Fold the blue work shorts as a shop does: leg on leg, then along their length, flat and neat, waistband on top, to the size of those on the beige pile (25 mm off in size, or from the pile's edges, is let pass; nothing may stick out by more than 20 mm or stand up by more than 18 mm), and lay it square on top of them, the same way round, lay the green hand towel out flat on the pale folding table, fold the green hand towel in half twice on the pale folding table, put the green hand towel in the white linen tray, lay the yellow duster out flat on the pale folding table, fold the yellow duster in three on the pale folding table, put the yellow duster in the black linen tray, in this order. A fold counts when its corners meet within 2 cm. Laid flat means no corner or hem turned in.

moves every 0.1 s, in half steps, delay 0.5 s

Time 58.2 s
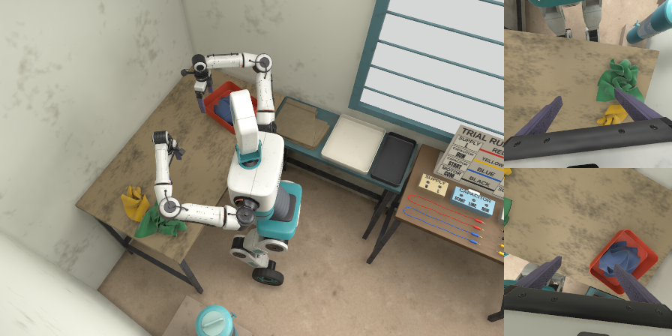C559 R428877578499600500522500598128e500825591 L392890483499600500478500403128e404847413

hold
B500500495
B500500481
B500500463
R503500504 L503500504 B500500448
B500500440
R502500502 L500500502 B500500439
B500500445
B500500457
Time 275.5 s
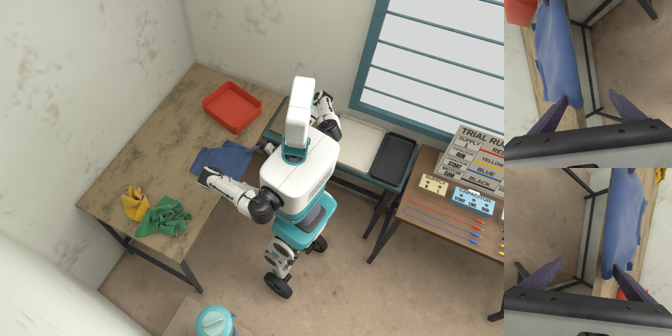C559 R485958540428566522441426532120e576873573 L457956490441567546559574467100e439864457

hold
R504502497
R508502497
R510502497
R506500497500500500484 L500500500500500500488
R500498500 L498498500
R496494503500500500468 L496496501500500500477e501492504
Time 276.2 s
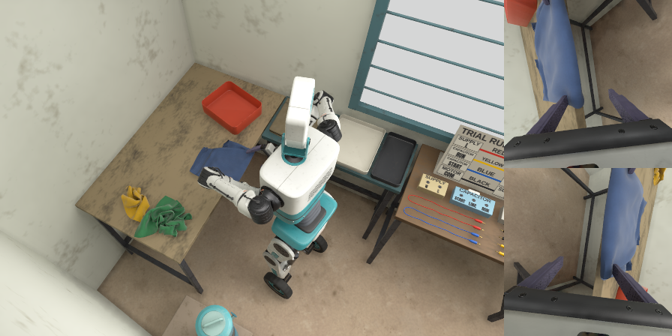C559 R485958540428566522442425532120e577874572 L457956490441567546559574468100e439864457

R493486505 L494492503
R491482505500500500461 L494492503500500500484
R487480506 L493490505
R487480506500500498484 L492486503500500498488
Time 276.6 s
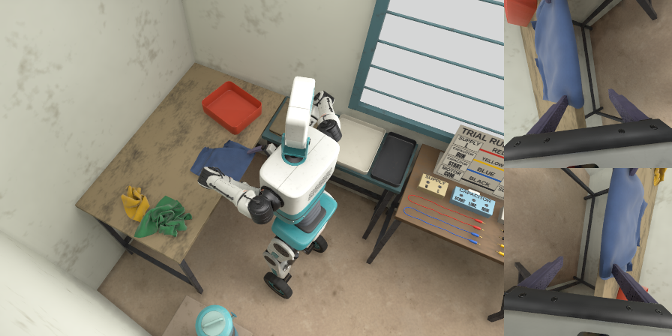C559 R486959539428566522442425532120e577874572 L457956490441566546558574468100e439864457

R487480506 L490484503
R487482506500500500489 L493486505500500500489
R489484506 L493488505
R491486505500500500489 L494488503500500500490
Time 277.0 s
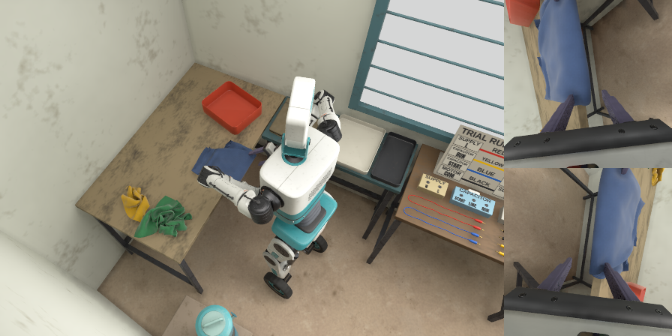C559 R485956540428566522442425532071e577872573 L457954491441566546558575468066e439861457

R489484506e493486505 L494486503500500500489
R489486506500500500490 L494486503500500500490
R491488505 L492488503500500500490
R493488505500500500490 L492490503500500500490
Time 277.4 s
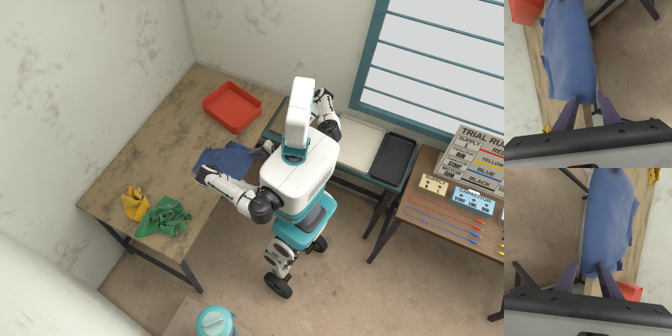C559 R482951542428566522441426532043e576869574 L455951492441566546559574468044e437858456

R495490505500500502490 L496492503500500500490
R496496503500500502496 L498494500500500500495
R498498502
hold
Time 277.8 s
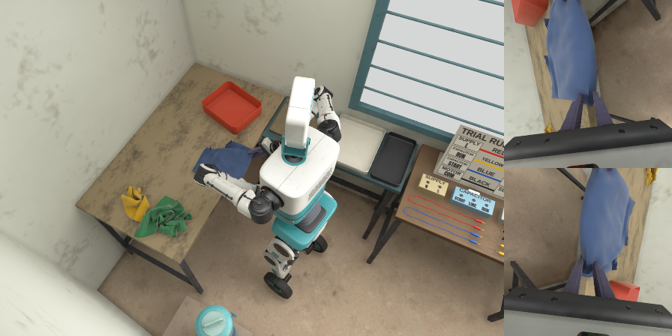C559 R480948543428566522441426532023e575867575 L454948492441566546559574468023e436855456

L498500500
R500502500502500500496 L498500500500500502496
hold
hold
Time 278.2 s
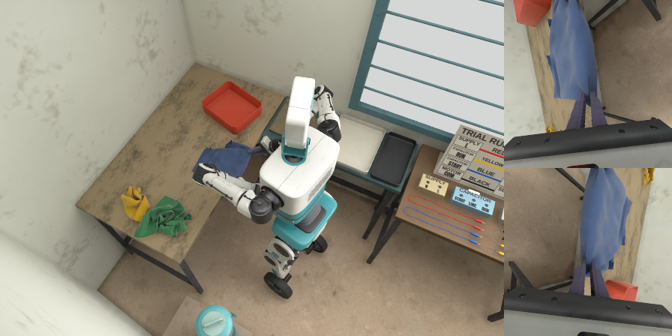C559 R479947543428566521441425532011e575866575 L453947492441567546559574468012e435853455

R498500502
R498500502500500500495 L498500500500500500495
L498500500500500500495
R498500502500502500500
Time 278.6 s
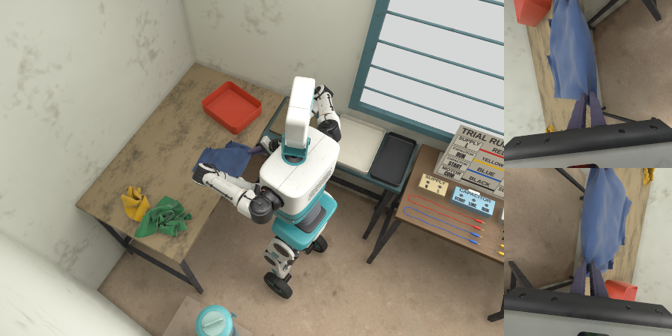C559 R479947543428566522441425531009e575866575 L453947493441566546558574468009e436853455

L498500500500498500500
hold
hold
hold
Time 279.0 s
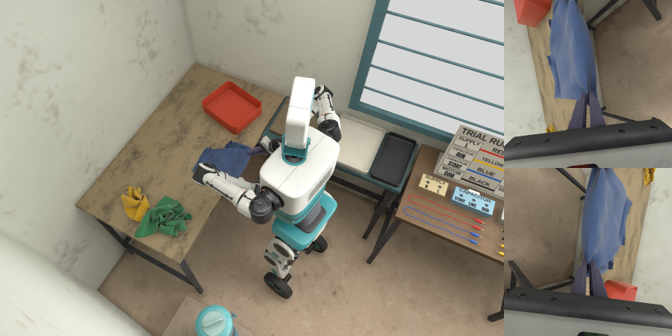C559 R479947543428566521441425531007e575866575 L453947492441566546558574468008e435853455

hold
R496490503 L494490503
R493478505 L491478505
R491472505 L489472506
R491472505 L489472506
R491472505 L491472505
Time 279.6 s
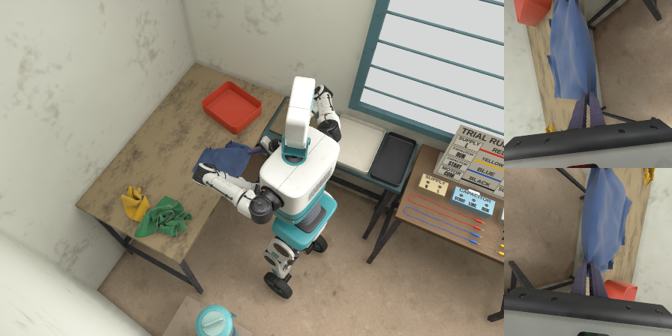C559 R479947543428566522441425531007e575866575 L453947492441566546559574468008e435853455

R493472505e497478505 L493472505e498468498
R493472505 L494472503
R491474505 L492472503
R491474505 L491474505
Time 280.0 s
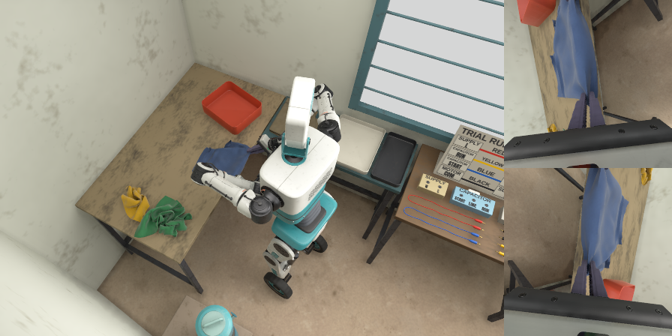C559 R478942544428566522441425531007e575863576 L451942493441566546559574468007e434848454

R493474505 L491474505
R496484501 L496484503
R498494500
hold
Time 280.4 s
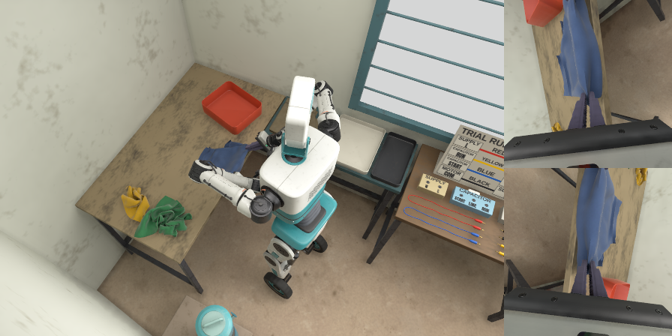C559 R476936545428566522441425531007e575859577 L450936494441566546559574468007e433842453

hold
hold
hold
hold
